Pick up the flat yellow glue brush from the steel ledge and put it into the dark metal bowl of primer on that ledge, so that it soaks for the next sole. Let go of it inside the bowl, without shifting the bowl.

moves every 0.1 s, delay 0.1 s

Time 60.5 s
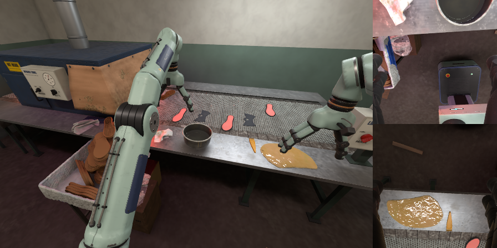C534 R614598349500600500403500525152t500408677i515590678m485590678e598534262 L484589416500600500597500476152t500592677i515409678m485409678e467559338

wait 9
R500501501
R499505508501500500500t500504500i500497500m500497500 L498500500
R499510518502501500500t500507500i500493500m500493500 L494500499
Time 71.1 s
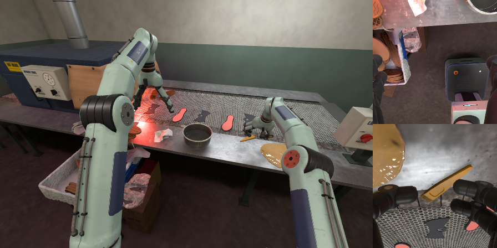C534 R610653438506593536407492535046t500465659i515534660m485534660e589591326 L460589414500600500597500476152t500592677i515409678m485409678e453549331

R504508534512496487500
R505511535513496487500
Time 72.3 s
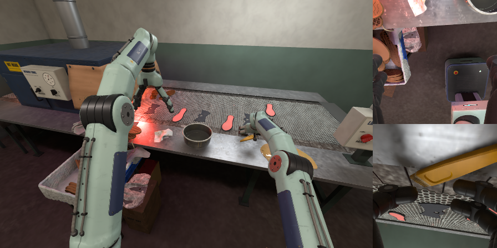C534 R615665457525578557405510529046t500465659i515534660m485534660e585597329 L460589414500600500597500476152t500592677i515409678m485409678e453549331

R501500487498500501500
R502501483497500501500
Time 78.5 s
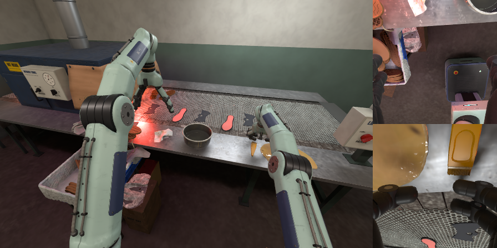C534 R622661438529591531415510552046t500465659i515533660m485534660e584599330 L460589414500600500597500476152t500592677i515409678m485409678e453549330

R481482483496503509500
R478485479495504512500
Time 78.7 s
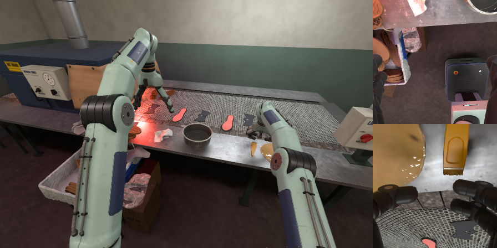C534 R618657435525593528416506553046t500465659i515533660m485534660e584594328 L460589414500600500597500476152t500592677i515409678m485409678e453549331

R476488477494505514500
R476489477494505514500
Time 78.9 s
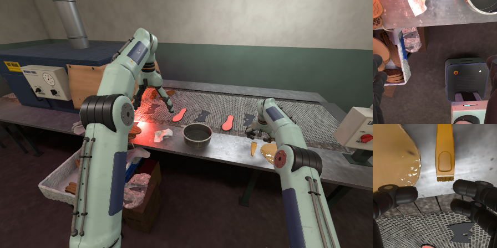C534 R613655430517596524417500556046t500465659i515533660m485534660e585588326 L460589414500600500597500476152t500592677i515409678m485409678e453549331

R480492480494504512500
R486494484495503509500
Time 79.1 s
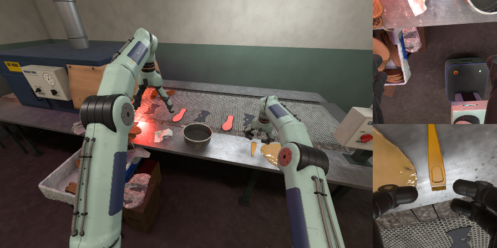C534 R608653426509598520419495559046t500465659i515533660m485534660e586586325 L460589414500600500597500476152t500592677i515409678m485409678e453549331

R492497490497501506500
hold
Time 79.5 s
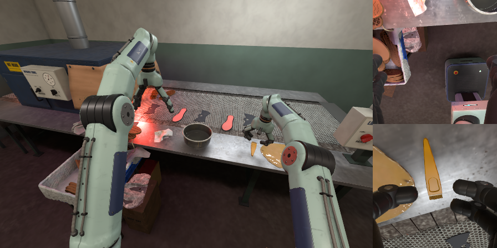C534 R606652424504598518420493560046t500465659i515533660m485534660e587584324 L460589414500600500597500476152t500592677i515409678m485409678e453549331

R503510505501498500500
R507521510501495499500
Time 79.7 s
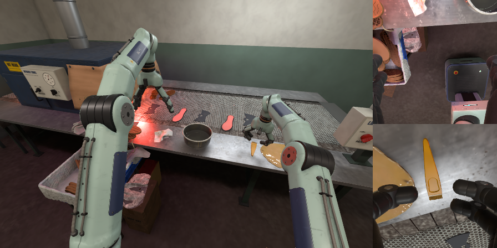C534 R606653425504598518420492559046t500465659i515533660m485534660e587586325 L460589414500600500597500476152t500592677i515409678m485409678e453549331

R508528512501494499500
R506527510501495500500
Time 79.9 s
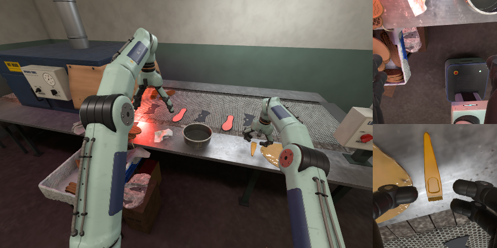C534 R608659427504598518417493555046t500465659i515533660m485534660e587592327 L460589414500600500597500476152t500592677i515409678m485409678e453549330

R503522506
R502517503
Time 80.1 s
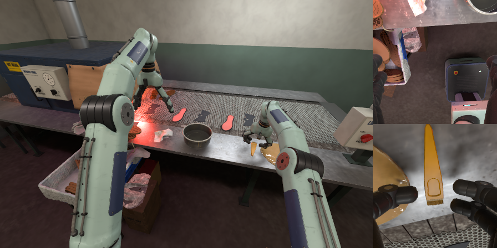C534 R608664428503598519416492553046t500465659i515533660m485534660e588597328 L460589414500600500597500476152t500592677i515409678m485409678e453549331

R501511502
R500507501
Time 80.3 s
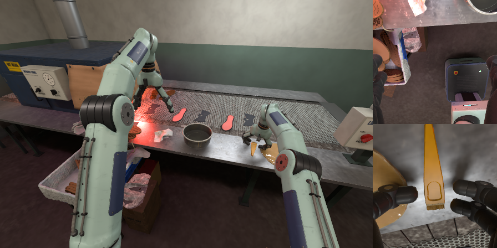C534 R609667429503598519416492553046t500465659i515533660m485534660e588598328 L460589414500600500597500476152t500592677i515409678m485409678e453549331

R500503500
hold
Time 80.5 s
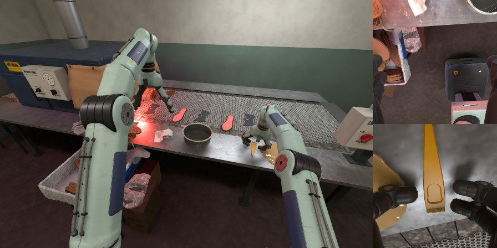C534 R609668429503598519416492553046t500465659i515533660m485534660e588598328 L460589414500600500597500476152t500592677i515409678m485409678e453549331

hold
hold
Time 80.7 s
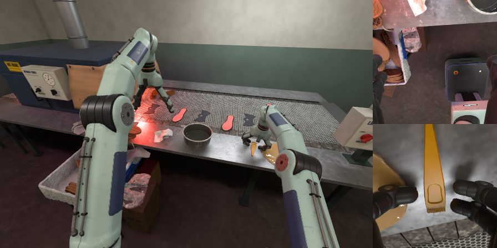C534 R609668429503598519416492553046t500465659i515533660m485534660e588597328 L460589414500600500597500476152t500592677i515409678m485409678e453549331

Rt500502500i500497500m500497500
Rt500503500i500495500m500495500
Rt500504500i500495500m500495500
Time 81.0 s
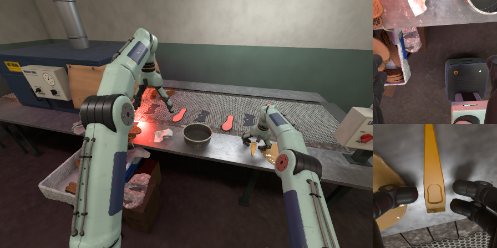C534 R609668429503598519416492553042t500467659i515531660m485531660e588597328 L460589414500600500597500476152t500592677i515409678m485409678e453549331

Rt500506500i500495500m500495500
Ri500495500m500495500
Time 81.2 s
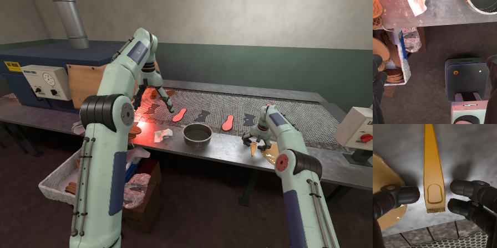C534 R609668429503598519416492553036t500470659i515528660m485528660e588597328 L460589414500600500597500476152t500592677i515409678m485409678e453549331

Rt500504500i500495500m500495500
Ri500495500m500495500
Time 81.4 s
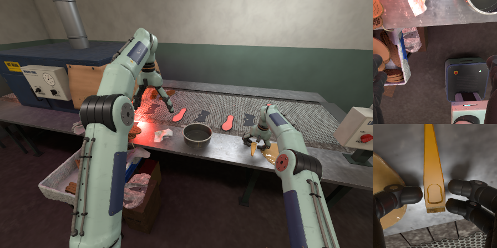C534 R609668429503598519416492553030t500472659i515525660m485525660e588597328 L460589414500600500597500476152t500592677i515409678m485409678e453549331

Rt500503500i500495500m500495500
Rt500503500i500495500m500495500
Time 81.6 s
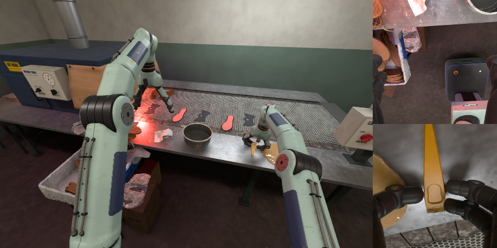C534 R609668429503598519416492553026t500474659i515522660m485522660e588597328 L460589414500600500597500476152t500592677i515409678m485409678e453549331

Rt500504500i500495500m500495500
Rt500504500i500495500m500495500
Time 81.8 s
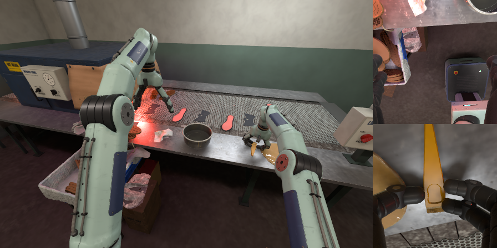C534 R609668429503598519416492553022t500475659i515520660m485519660e588597328 L460589414500600500597500476152t500592677i515409678m485409678e453549331

Rt500499499i500500499m500495500
Ri500500499m500495500
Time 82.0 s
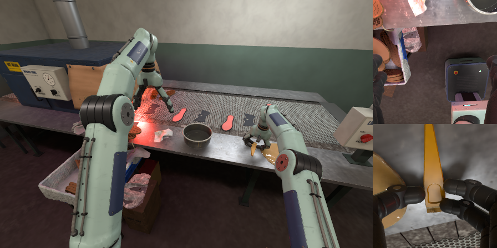C534 R609668429503598519416492553021t500475660i515520661m485516660e588597328 L460589414500600500597500476152t500592677i515409678m485409678e453549331

Rt500499499m500495500
Rm500495500
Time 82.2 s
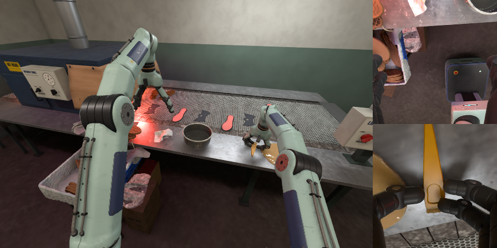C534 R609668429503598519416492553020t500474658i515520660m485514660e588597328 L460589414500600500597500476152t500592677i515409678m485409678e453549331

Rm500495500
Rm500495500
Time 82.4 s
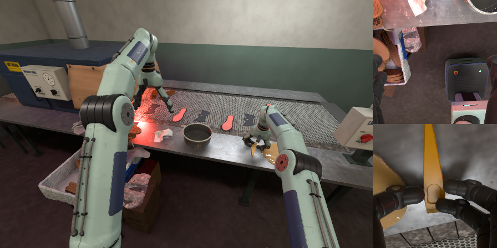C534 R609668429503598519416492553019t500474659i515520660m485511660e588597328 L460589414500600500597500476152t500592677i515409678m485409678e453549331

Rt500504499i500499499m500499499
Rt500508498i500495498m500498498
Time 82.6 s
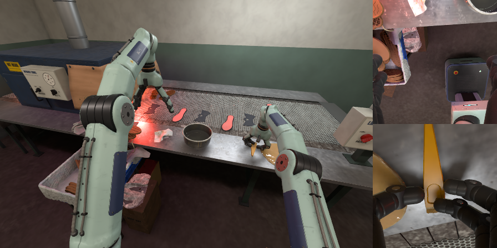C534 R609668429503598519416492553017t500475658i515520660m485508660e588597328 L460589414500600500597500476152t500592677i515409678m485409678e453549331

Rt500503500i500499500m500500501
Rt500505498i500496498m500497499
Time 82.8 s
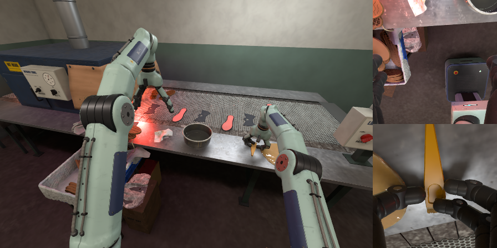C534 R609668429503598519416492553016t500477659i515521661m485508660e588597328 L460589414500600500597500476152t500592677i515409678m485409678e453549331

Rt500508496i500493497m500495498
Rt500510495i500491496m500494497
hold
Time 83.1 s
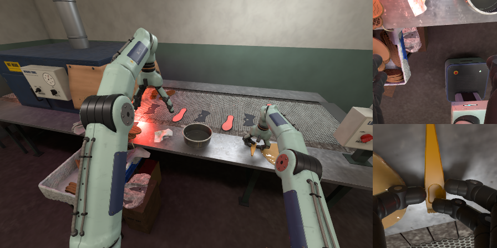C534 R609668429503598519416492553014t500477659i515522661m485505658e588597328 L460589414500600500597500476152t500592677i515409678m485409678e453549331

Rt500510495i500488495m500496498
R499498500i500487495m500497499
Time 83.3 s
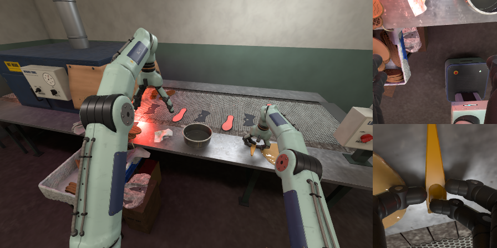C534 R609668429503598519416492553012t500478659i515523661m485502657e588597328 L460589414500600500597500476152t500592677i515409678m485409678e453549331

R499496500
R500492501t500510496i500486494
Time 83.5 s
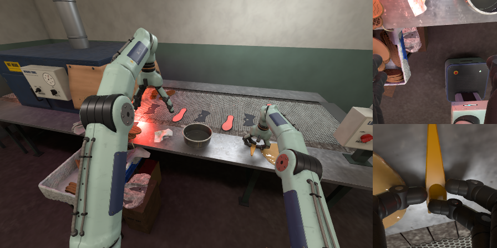C534 R608667429503598519416492553011t500479659i515523662m485500656e588597328 L460589414500600500597500476152t500592677i515409678m485409678e453549331

R500488500
R497485499
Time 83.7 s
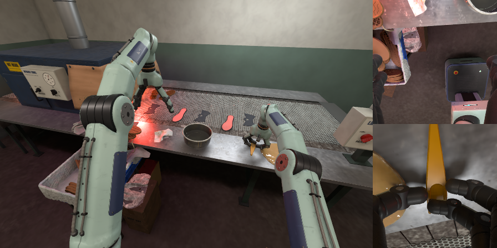C534 R609665429503598519416492553010t500479659i515523662m485500656e588597328 L460589414500600500597500476152t500592677i515409678m485409678e453549331

R494480499i500484492m500499500
R490475498
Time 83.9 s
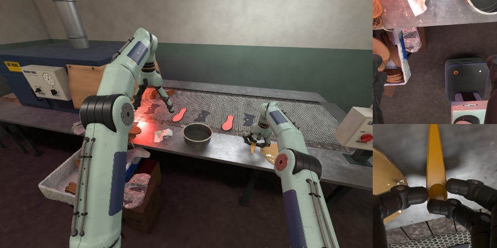C534 R608662429503598519416492553010t500480659i515523662m485500656e587596328 L460589414500600500597500476152t500592677i515409678m485409678e453549331

R489474498
R490476498
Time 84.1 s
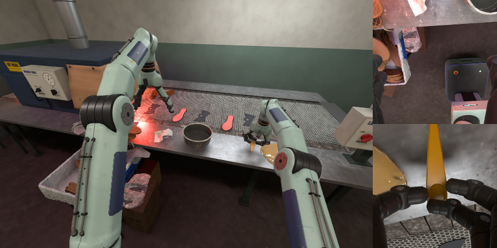C534 R605656428503598520416492553009t500479659i515523662m485499656e585593327 L460589414500600500597500476152t500592677i515409678m485409678e453549331

R494484499
hold
